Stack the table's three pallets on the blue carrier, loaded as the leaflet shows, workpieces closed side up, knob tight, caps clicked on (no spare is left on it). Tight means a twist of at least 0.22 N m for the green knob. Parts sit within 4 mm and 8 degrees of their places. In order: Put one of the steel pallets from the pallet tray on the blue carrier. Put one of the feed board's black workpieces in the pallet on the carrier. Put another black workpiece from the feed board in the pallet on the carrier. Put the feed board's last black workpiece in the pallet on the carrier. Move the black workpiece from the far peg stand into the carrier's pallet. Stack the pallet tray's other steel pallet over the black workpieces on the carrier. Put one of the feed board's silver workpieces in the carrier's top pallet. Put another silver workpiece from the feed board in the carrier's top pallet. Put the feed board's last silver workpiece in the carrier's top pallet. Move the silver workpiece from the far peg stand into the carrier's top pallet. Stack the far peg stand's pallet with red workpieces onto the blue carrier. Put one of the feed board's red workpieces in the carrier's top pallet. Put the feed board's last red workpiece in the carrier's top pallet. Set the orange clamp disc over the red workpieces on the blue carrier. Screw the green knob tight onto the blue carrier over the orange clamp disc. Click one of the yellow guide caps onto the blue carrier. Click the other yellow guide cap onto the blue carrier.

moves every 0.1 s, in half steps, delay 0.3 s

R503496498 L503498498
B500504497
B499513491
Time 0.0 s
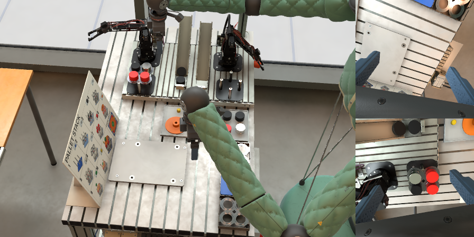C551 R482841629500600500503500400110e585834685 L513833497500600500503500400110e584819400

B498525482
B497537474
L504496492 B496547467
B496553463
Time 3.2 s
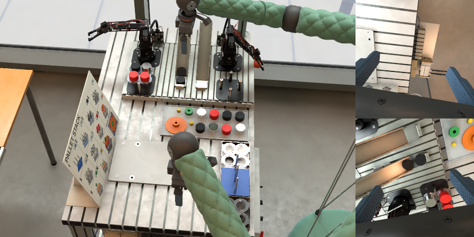C551 R510840628500600500479500402110e624834658 L504833451500600500479500402110e570799347

L492496395
L493498404e540480466
L496500432
L497496457
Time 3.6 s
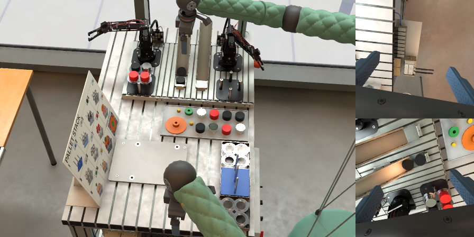C551 R510840628500600500479500402110e624834657 L501833424500600500479500402110e587793331

L499496483
hold
hold
hold
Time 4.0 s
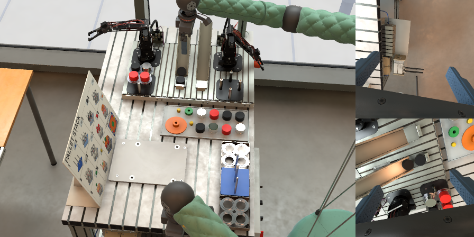C551 R510840628500600500479500402110e624834658 L500833414500600500479500402110e592791327

hold
hold
L504494502
L504492502
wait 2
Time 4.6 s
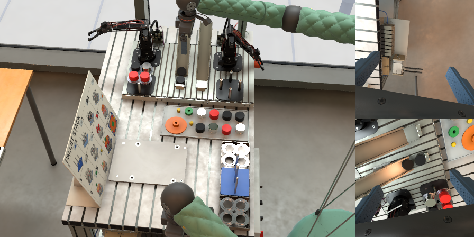C551 R510840627501600500479500402110e623834657 L500834413500600500479500402110e592790326

L504496502
R502496496
R498492484500498503500e484494492
R489488463502496506500e475486491
R482482438502496509500e467478490
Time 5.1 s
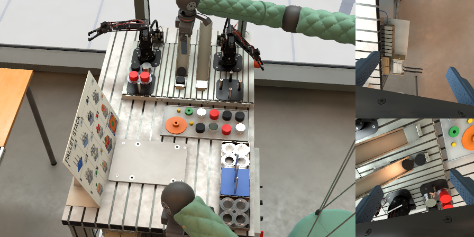C551 R510840628501600500479500402110e623834657 L500833413500600500479500402110e592790326

R478478413503494510500e459472486
R479474395501492512500e455462487
R482474377500490513500e451458485
R489478366498490514500e449454484
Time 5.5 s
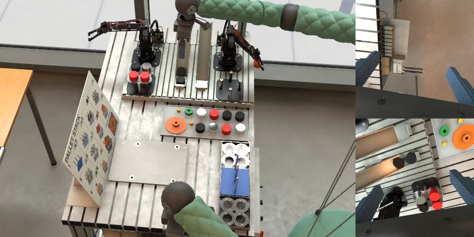C551 R506838617496600501481501402110e621831657 L500833413500600500479500402110e593790326

R499482362498488514500e449450484
R507486363499488511500e452448484
R518492367497490510500e450444481
R526498378496490508500e456446483
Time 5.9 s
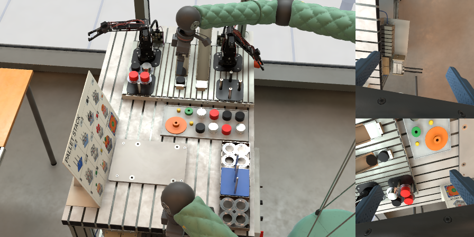C551 R503834591487599502488500401110e612822656 L500833413500600500479500402110e592790326

R532504394496490505500e462450484
R534506410495492504500e468458485
R535508427497494502500e472462487
R531508445e477472487
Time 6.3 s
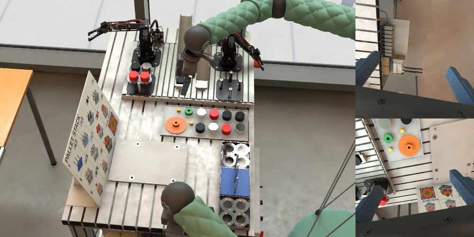C551 R507833564480598500496499400110e604810654 L500833413500600500479500402110e592790326

R521504466497498500500e483482488
R513502485497498500500e489490493
hold
hold
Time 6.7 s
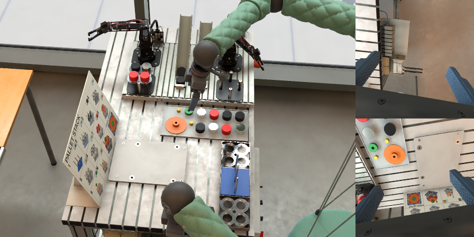C551 R512835550479598499499498400110e599801652 L500833413500600500479500402110e592790326

hold
R503498500
hold
hold
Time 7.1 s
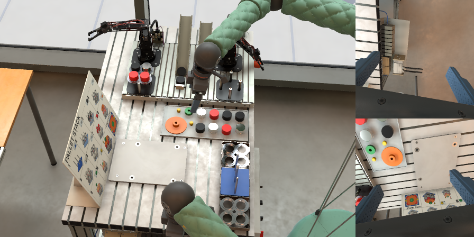C551 R513836548479598497500497400110e598799652 L500833413500600500479500402110e592790326

R504496502
R507494502
hold
hold
R501498502
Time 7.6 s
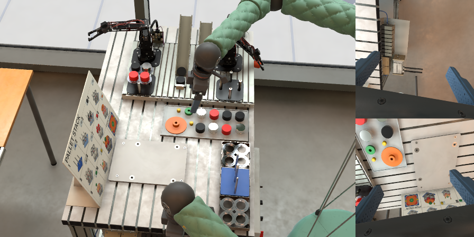C551 R514836548479598497500497400110e598800652 L500833413500600500479500402110e592790326

hold
R504498499
R509498493e491498492
R516502482500498500500e487488490
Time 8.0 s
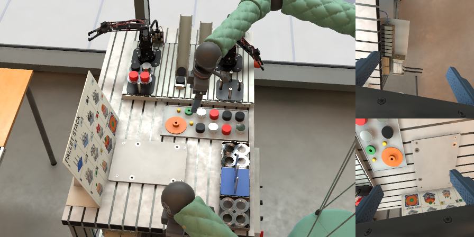C551 R514836548479598497500497400110e598799652 L500833413500600500479500402110e592790326

R528506471499498498500e484478489
R538510460499498498500e481468489
R548516455499498498500e480456490
R558522454499498496500e480448490
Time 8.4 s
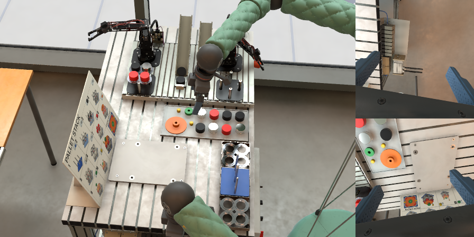C551 R516836545479598497501497400110e598798652 L500833413500600500479500402110e592790326

R568526457498498494500e480444488
R576528464498500491500e481440485
R580534473500502490500e483438488
R586536481501504489500e482432486
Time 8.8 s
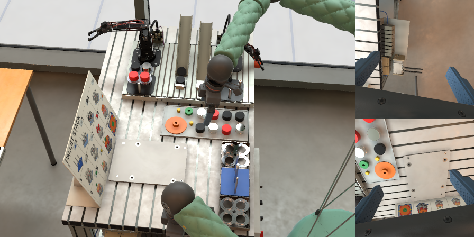C551 R526841536481598497502497400110e595788651 L500833413500600500479500402110e592790326

R589538491500506487500e489434489
R585532502500508487500e492438486
R581530510503508488500e493440488
R574528513503508488500e494450489
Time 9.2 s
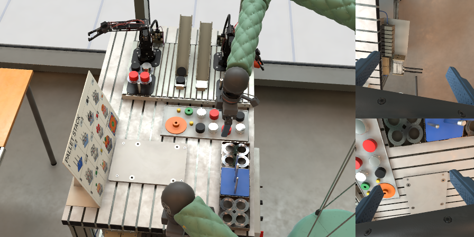C551 R545850530489599497499497400110e592771649 L500833413500600500479500402110e592790326

R561520516501508489500e496456488
R551516516503508490500e497468492
R535508513502506493500e495480491
R523504507e495490494
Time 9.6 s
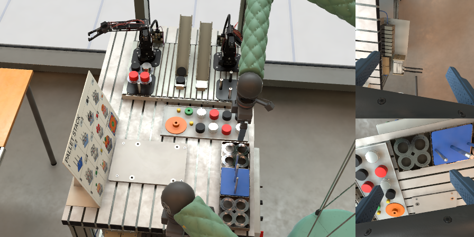C551 R560856532497600499493499400110e592758648 L500833413500600500479500402110e592790326

Re495498494
hold
hold
hold
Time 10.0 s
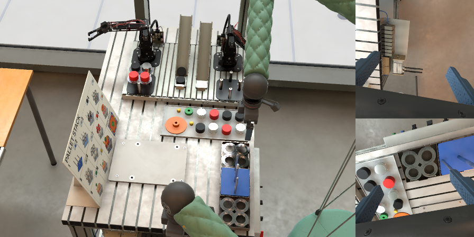C551 R565858534500600500490500400110e592755647 L500833413500600500479500402110e592790326

R497514502499500498460
R488532501500500497460
R477560500499502496460
R466582499498502494460e472554477
